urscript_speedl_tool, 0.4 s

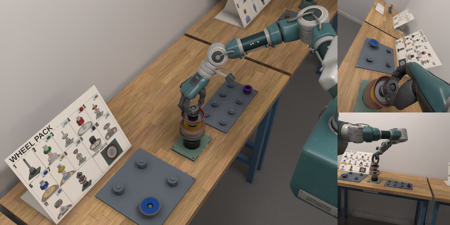R 73 1035 1001, 0 100 0, -85 0 -52, 34, tips 16 21 124, 23 70 125, 6 70 125, -10 43 56, -22 42 51. Base. Camera 1244, -1 73 69, 100 2 0

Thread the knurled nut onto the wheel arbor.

speedl(in_tool([-0.001, -0.001, 0.002, 0.02, 0.01, -1.31]), a=5)
rq_move(150)
set_thumb([-0.002, -0.033, 0.005])
set_index([0.001, 0.017, 0.002])
set_middle([0.000, 0.019, 0.004])
set_ring([0.000, 0.000, 0.000])
set_little([0.000, 0.000, 0.000])
set_base([0.000, 0.000, 0.000])
